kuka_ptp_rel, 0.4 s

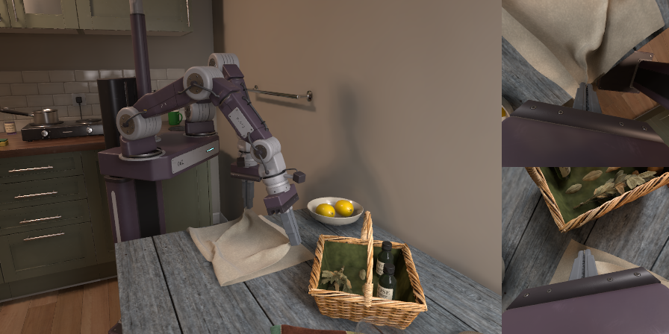R joints 5 58 82 0 20 0, 594 -239 840, 34 -3 -94, -9 -100 0, 3. L joints -36 48 101 1 31 -61, 375 -49 841, -1 -1 -100, -99 11 1, 2. Torso joints 666. Camera 819 -1084 1297, -37 89 -27, 92 38 -1

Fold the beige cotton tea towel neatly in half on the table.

R: PTP_REL {A1 -2.40, A2 6.75, A3 -10.61, A4 -2.03, A5 3.65, A6 4.08}
R: GRIP(4.7)
L: PTP_REL {A1 4.24, A2 3.20, A3 -0.31, A4 -0.91, A5 -3.13, A6 -3.49}
L: GRIP(0.0)
